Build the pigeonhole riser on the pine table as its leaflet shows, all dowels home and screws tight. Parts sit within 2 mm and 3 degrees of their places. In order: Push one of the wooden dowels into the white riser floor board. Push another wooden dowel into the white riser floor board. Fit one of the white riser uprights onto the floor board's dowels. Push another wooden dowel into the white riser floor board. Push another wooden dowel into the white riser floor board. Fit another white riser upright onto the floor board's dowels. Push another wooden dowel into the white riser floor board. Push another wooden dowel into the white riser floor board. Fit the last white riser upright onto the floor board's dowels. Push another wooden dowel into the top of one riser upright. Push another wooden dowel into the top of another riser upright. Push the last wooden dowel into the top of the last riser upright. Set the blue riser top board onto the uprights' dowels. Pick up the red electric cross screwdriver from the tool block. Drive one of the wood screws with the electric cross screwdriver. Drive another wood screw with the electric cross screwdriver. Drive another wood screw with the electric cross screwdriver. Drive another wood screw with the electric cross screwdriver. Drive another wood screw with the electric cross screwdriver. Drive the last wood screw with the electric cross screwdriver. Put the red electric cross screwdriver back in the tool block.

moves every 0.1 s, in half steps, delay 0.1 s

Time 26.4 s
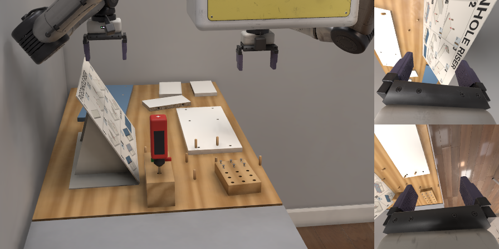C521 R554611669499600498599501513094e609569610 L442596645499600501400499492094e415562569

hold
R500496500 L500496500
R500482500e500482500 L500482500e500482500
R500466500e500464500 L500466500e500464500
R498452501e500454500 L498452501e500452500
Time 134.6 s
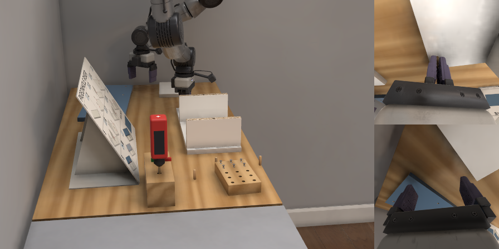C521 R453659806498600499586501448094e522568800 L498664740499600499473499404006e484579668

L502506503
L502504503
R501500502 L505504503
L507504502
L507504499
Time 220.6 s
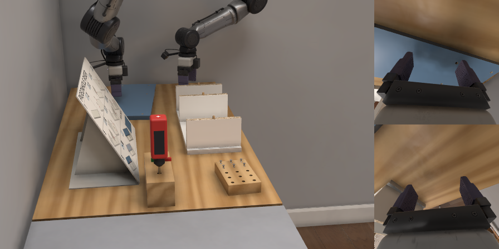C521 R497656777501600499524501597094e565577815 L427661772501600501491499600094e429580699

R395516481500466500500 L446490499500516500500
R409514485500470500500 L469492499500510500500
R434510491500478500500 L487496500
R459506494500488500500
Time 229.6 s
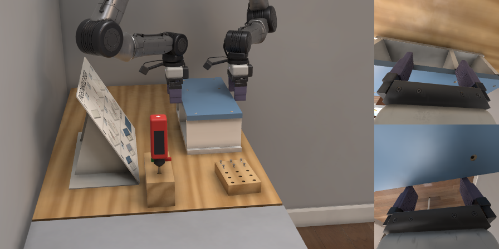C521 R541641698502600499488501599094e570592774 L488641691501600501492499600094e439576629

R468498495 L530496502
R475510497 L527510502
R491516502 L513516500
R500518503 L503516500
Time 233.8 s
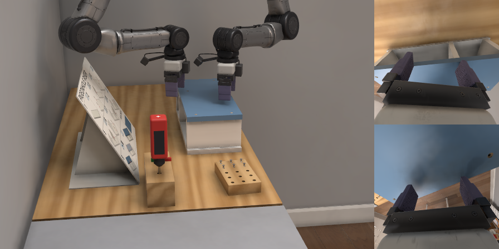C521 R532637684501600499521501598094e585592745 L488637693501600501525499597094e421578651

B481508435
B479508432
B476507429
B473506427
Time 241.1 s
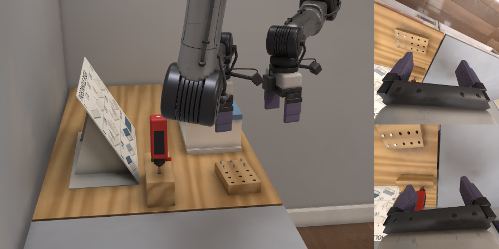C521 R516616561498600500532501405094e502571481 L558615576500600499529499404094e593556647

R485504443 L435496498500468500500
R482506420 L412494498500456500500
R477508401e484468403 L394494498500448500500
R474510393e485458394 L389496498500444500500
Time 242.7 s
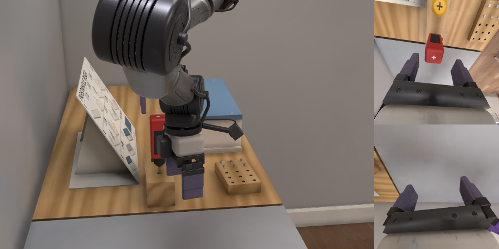C521 R497621489498600500532501405094e486530422 L481612575501600499600499507072e524545642

hold
hold
hold
L500508500
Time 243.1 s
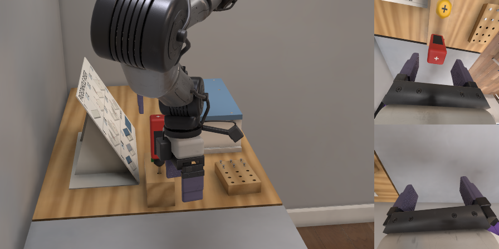C521 R497621489498600500532501405094e485529422 L480612575501600499600499509072e523545642

L500522500
L500540500
L498556501
L500564503
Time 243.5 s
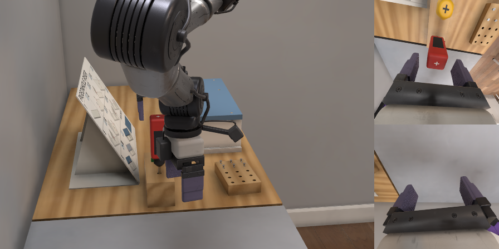C521 R497621489498600500532501405094e485529422 L480617575501600499600499508072e524546641

L500560503
L500544503
L498528501
L500514500
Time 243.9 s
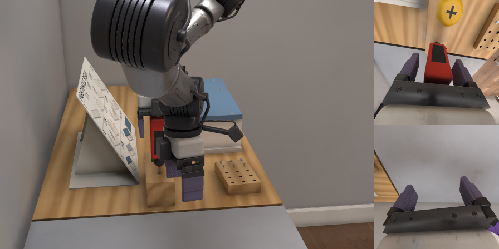C521 R497621489498600500532501405094e485529422 L480629576501600499600499508072e525550637

L500504500
hold
L500498500500500500460
L500498500500500500460
L500500500500500500460
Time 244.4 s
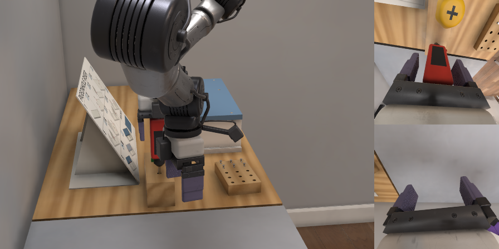C521 R497621489498600500532501405094e485529422 L480630576501600499600499509072e525550636

hold
hold
L500500500500500500460
L500500500500500500460
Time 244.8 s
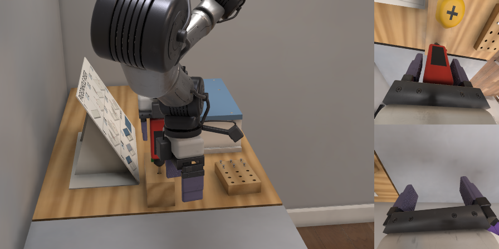C521 R497621489498600500532501405094e485529422 L480630576501600499600499509053e525550636

L500500500500500500460
L500500500500500500490
L500500500500500500490
L500500500499500498490
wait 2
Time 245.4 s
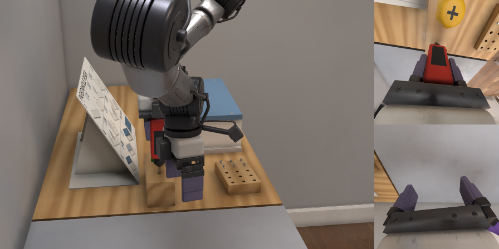C521 R497621489498600500532501405094e485529422 L480630576501600499600499509042e525550636

L502500499500500500500
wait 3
L500486500
L500468500e501494512
L497448500
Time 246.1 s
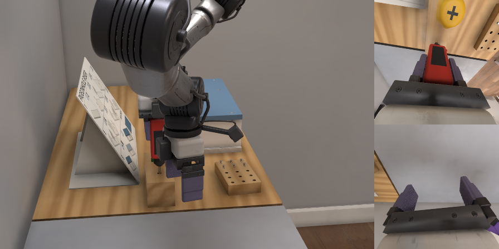C521 R497621489498600500532501405094e485529422 L480629576501600499600499509042e525550636

L497436500
L497430500
L505434503
L533452520
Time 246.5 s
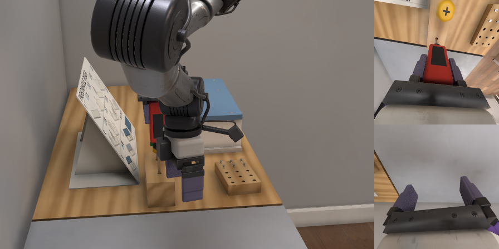C521 R497621489498600500532501405094e485529422 L480619576501600499600499509042e524546641

L565474540
L590494556e569498565
L600504561
L604508561
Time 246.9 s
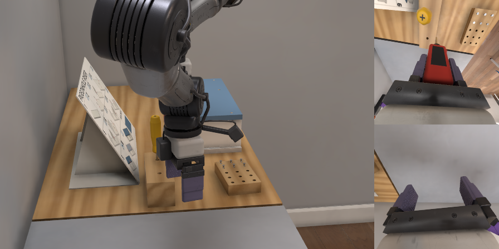C521 R497621489498600500532501405094e485529422 L491610583501600499600499509042e532544651

L604508561
L600508559
L590508556
L568506543
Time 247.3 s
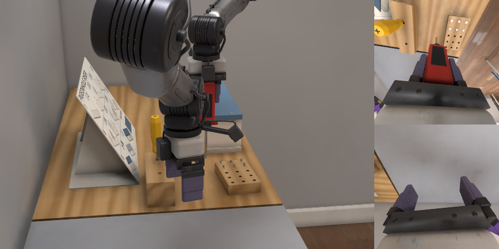C521 R497621489498600500532501405094e485529422 L513612595501600499600499509042e550541664

L542502531e547488521
L520500515e527496509
Le510498503
hold
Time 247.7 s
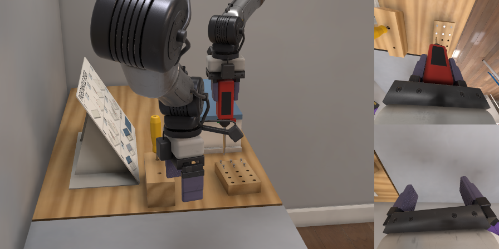C521 R497621489498600500532501405094e485529422 L523613602501600499600499509042e560538669

L500498500
hold
hold
hold
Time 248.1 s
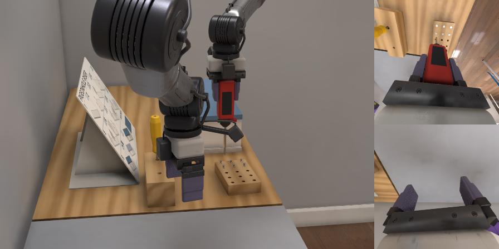C521 R497621489498600500532501405094e485529422 L523613602501600499600499509042e560538669

L498510501
L498522501
L498528501503500500500
L497526502
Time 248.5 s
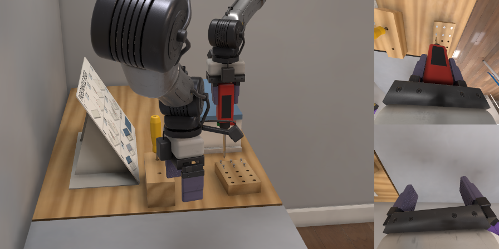C521 R497621489498600500532501405094e485529422 L523616602501600499600499509042e560538669

L498520501
L498514501
L500510500
L500508500
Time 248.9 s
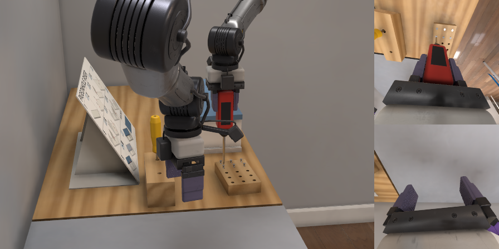C521 R497621489498600500532501405094e485529422 L523621603501600500600499509042e559540667

L501508502
L501508502
hold
hold
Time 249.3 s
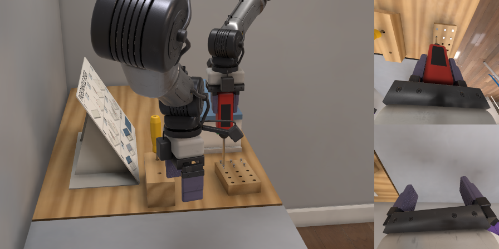C521 R497621489498600500532501405094e485529422 L523622603501600500600499509042e559541667

hold
hold
hold
hold
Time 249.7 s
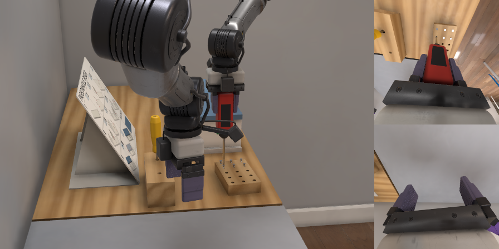C521 R497621489498600500532501405094e485529422 L523622603501600500600499509042e559541667

hold
hold
L502500499
L502492499
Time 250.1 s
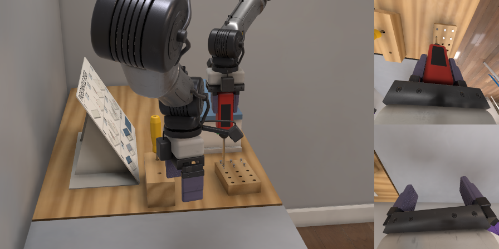C521 R497621489498600500532501405094e485529422 L523622603501600500600499509042e559541667

L500482500
L498472501
L498464501
L500458503
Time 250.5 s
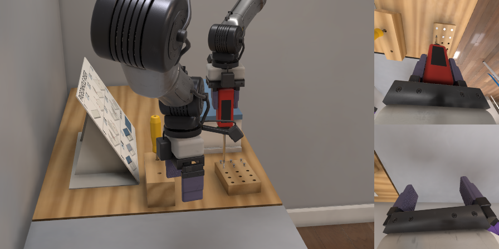C521 R497621489498600500532501405094e485529422 L523618603501600501600499509042e559540668

L501444507
L501430514
L505414526
L507406538e525446541
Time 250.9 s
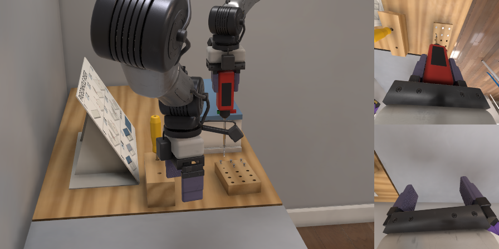C521 R497621489498600500532501405094e485529422 L523605605501600500600499509042e560535672

L510416551e537442540
L510436561
L511458578
L512476593
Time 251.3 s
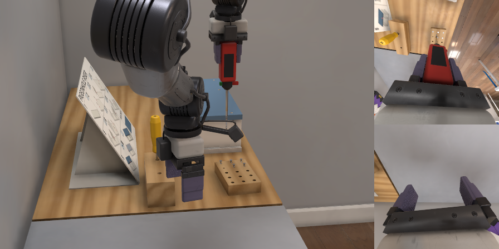C521 R497621489498600500532501405094e485529422 L525590616501600500600499509042e567522681

L516492604
L520500606e588444515
L521500601e582452507
L522500589
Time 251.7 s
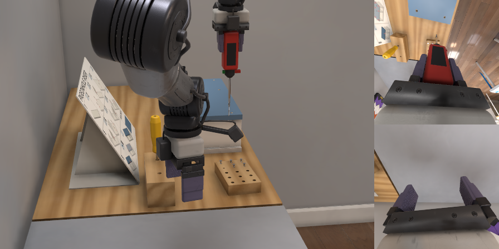C521 R497621489498600500532501405094e485529422 L529588637501600500600499509042e583508686

L513498568
L508498542
L502496519
hold
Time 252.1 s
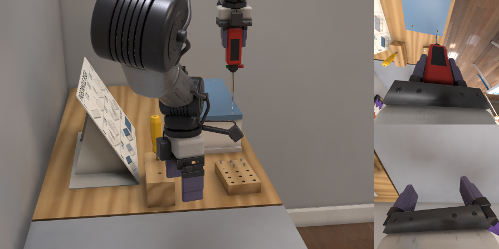C521 R497621489498600500532501405094e485529422 L532588649501600500600499509042e593501687

hold
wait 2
L500506510
L498514517
L500516516
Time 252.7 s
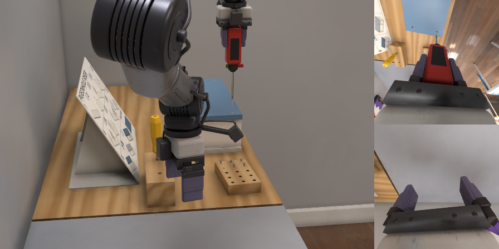C521 R497621489498600500532501405094e485530422 L532589650501600500600499509042e593500687

L499514506
L501512502
L498510501
L498506501
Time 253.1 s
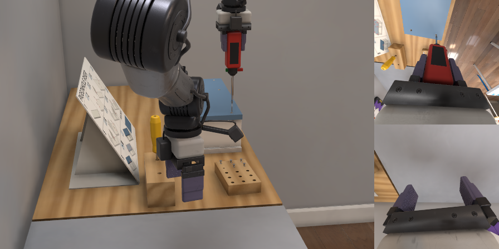C521 R497621489498600500532501405094e485530422 L532592652501600500600499509042e593501686

hold
hold
hold
hold
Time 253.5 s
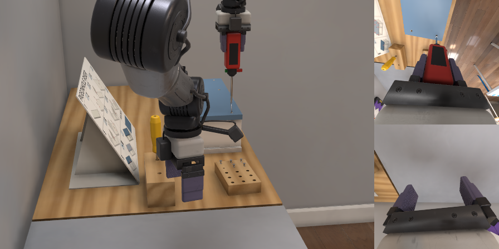C521 R497621489498600500532501405094e485530422 L532592653501600501600499509042e592502686

hold
L502498499
L502494499
L500494497
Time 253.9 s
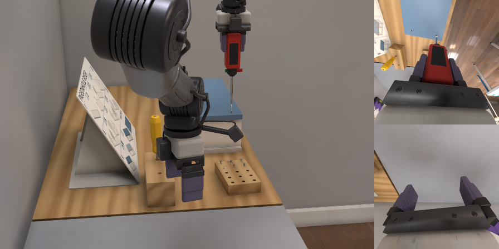C521 R497621489498600500532501405094e485530422 L532592652501600500600499509042e592502686

L500496497
L500500497
L500504500
L500504500
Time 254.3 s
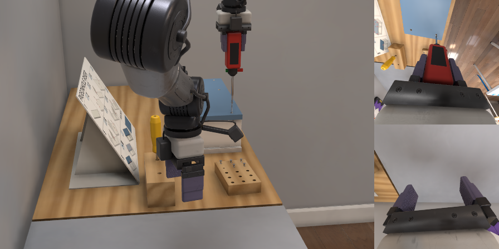C521 R497621489498600500532501405094e485530422 L532592652501600500600499509042e592502686

L500502500
L500500500
hold
hold
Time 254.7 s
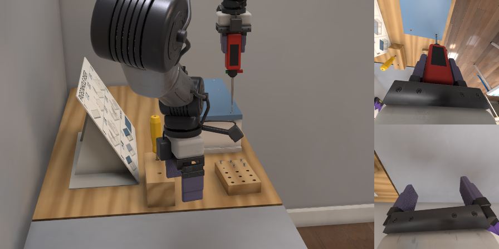C521 R497621489498600500532501405094e485530422 L532593652501600500600499509042e592502686

L500504500
L501510502
L500516500
L500516500
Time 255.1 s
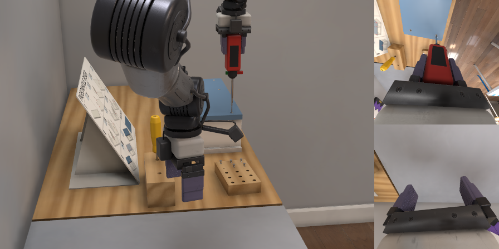C521 R497621489498600500532501405094e485530422 L532594652501600500600499509042e592503686

L500514500
L500508500
hold
L500506500
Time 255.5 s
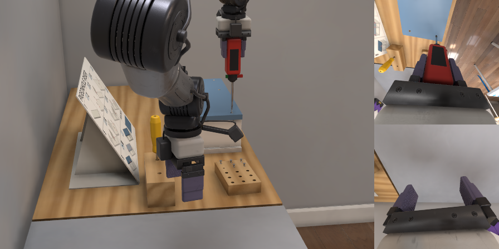C521 R497621489498600500532501405094e485529422 L532597652501600500600499509042e591504686

hold
hold
hold
hold
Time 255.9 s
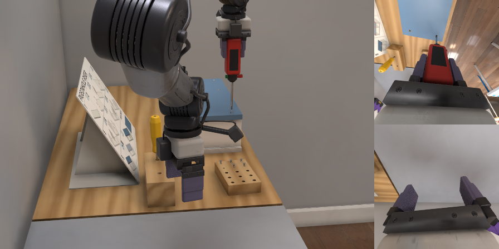C521 R497621489498600500532501405094e485530422 L532597652501600500600499509042e591504686

hold
L501510502
L501516502
L501518502
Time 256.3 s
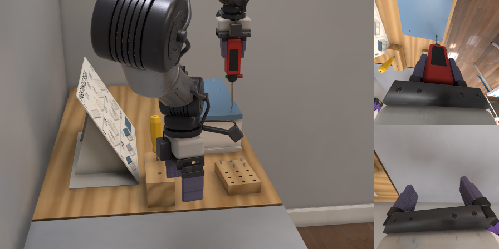C521 R497621489498600500532501405094e485530422 L532597652501600500600499509042e591504686

L502520499
hold
L503522500
hold
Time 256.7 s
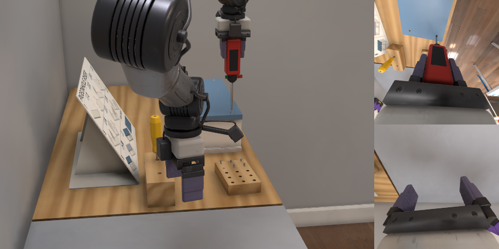C521 R497621489498600500532501405094e485530422 L532597652501600499600499509042e590504686

hold
hold
hold
L503520500
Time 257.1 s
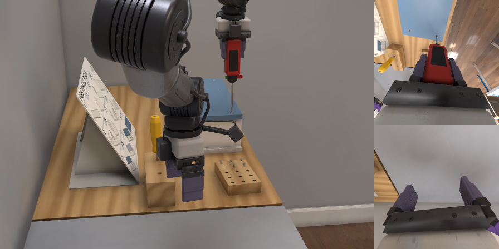C521 R497621489498600500532501405094e485530422 L532597652501600499600499509042e590504686

L503520500
L503520500
L503522500
hold
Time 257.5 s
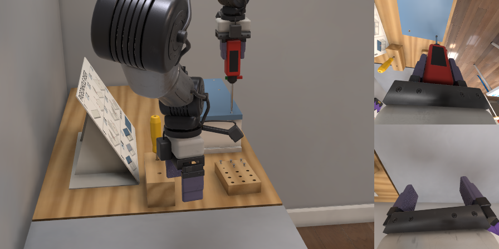C521 R497621489498600500532501405094e485530422 L532598652501600499600499509042e590504686

hold
hold
L503520500
L503522500
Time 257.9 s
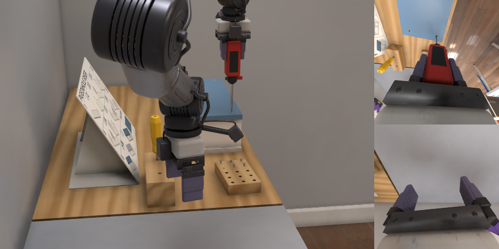C521 R497621489498600500532501405094e485530422 L532598652501600499600499510042e590505686

hold
hold
L503522500
hold
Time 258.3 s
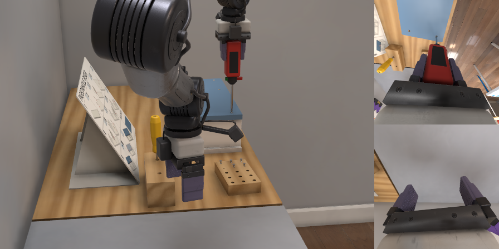C521 R497621489498600500532501405094e485530422 L532598652501600499600499510042e590505686

hold
L503522500
hold
hold
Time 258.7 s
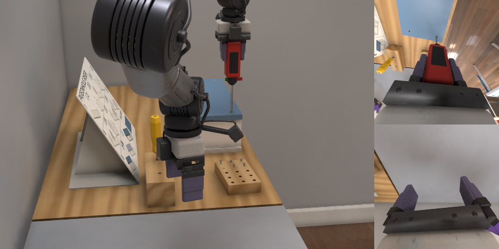C521 R497621489498600500532501405094e485530422 L532599652501600499600499510042e590505686

L503522500
hold
hold
L503522500
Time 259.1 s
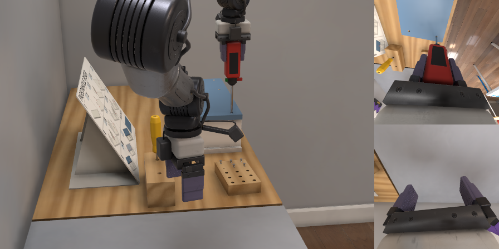C521 R497621489498600500532501405094e485530422 L532599652501600499600499510042e590505686

hold
L503522500
hold
hold
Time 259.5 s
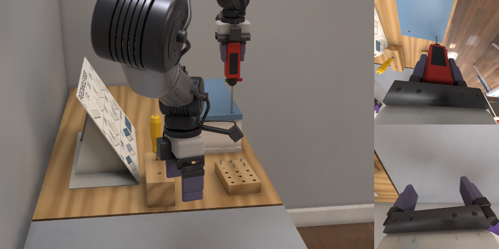C521 R497621489498600500532501405094e485530422 L532600652501600499600499510042e589505686

L503522500
hold
L503522500
hold
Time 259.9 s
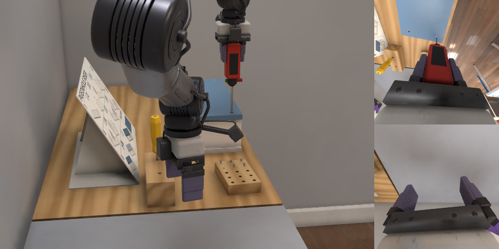C521 R497621489498600500532501405094e485530422 L532600652501600499599499510042e589506686

L503522500
hold
L503522500
hold
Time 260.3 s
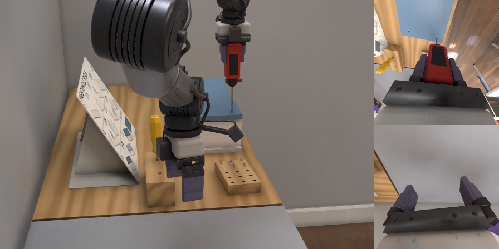C521 R497621489498600500532501405094e485530422 L532600652501600499599499510042e589506686

L503522500
hold
L503522500
hold
